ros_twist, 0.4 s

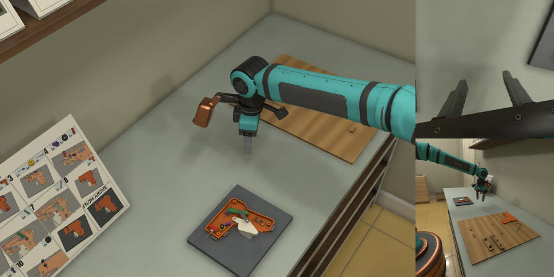R 663 170 91, -1 0 -100, -73 68 1, 59. Camera -65 717 1060, 60 -34 -73, -53 -85 -4

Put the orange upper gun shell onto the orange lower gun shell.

twist: {linear: {x: 0.211, y: -0.162, z: 0.000}, angular: {x: -0.01, y: 0.01, z: 0.93}}
gripper: {position: 0.059}
